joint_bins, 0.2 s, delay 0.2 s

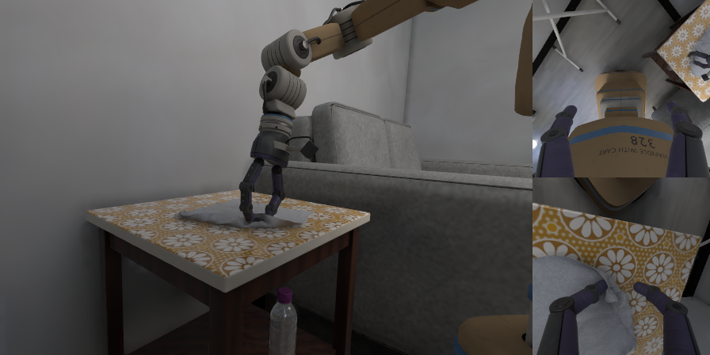R joints 102 77 -118 116 -50 -7 74, 350 -395 527, 17 20 -96, 62 74 26, 37, tips 0 -28 146, 0 26 146. L joints 169 -11 -104 83 -66 70 -79, 284 -10 919, 0 0 -100, 0 -100 0, 126, tips 0 75 146, 0 -74 147. Torso joints 210. Camera 386 98 650, -9 -99 -11, -100 9 3

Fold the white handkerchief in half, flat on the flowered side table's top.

128 128 128 128 128 129 127 81 128 128 128 128 128 128 128 128 128 128 128 128 128 255 128 128 128 128 128 128 128
